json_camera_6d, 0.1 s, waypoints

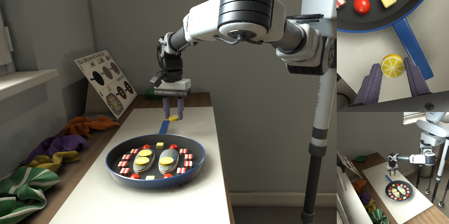R 19 11 906, 5 95 32, -92 -8 38, 35. Base. Camera 391, -6 -95 -31
{"arm": {"position": [0.019, 0.011, 0.906], "rotation": [-0.384, 0.317, -0.867, -0.922, -0.076, 0.380], "gripper": 0.035}, "base": [0.000, 0.000, 0.000]}

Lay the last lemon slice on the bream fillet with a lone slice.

{"arm": {"position": [0.006, 0.046, 0.819], "rotation": [-0.228, 0.323, -0.918, -0.972, -0.015, 0.236], "gripper": 0.034}, "base": [0.000, 0.000, 0.000]}
